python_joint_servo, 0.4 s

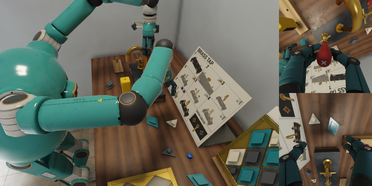R joints 110 44 -68 79 94 -97 -121, 557 -78 151, 0 0 -100, -100 -1 0, 104, tips 0 -61 146, 12 60 147, -12 60 147. L joints 143 48 -104 73 -54 90 106, 547 95 284, 0 0 -100, 54 84 0, 17, tips 0 17 145, 12 -19 146, -12 -16 145. Torso joints 424. Base. Camera 342 -656 692, 15 74 -65, 98 -21 -2
right.servo_j([1.917, 0.772, -1.194, 1.387, 1.644, -1.697, -2.108])
right.gripper.move(0.104)
right.move_thumb(0.000, -0.061, 0.146)
right.move_index(0.012, 0.060, 0.147)
right.move_middle(-0.012, 0.060, 0.147)
left.servo_j([2.497, 0.845, -1.812, 1.273, -0.938, 1.570, 1.844])
left.gripper.move(0.017)
left.move_thumb(0.000, 0.017, 0.145)
left.move_index(0.012, -0.019, 0.146)
left.move_middle(-0.012, -0.016, 0.145)
torso.move(0.424)
base.move(0.000, 0.000, 0.000)

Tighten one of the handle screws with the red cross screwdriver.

right.move_index(0.012, 0.060, 0.146)
right.move_middle(-0.012, 0.060, 0.146)
left.servo_j([2.495, 0.846, -1.812, 1.277, -0.939, 1.566, 1.846])
left.gripper.move(0.002)
left.move_thumb(0.000, -0.008, 0.132)
left.move_index(0.012, 0.005, 0.136)
left.move_middle(-0.012, 0.003, 0.137)
base.move(0.000, 0.000, 0.001)
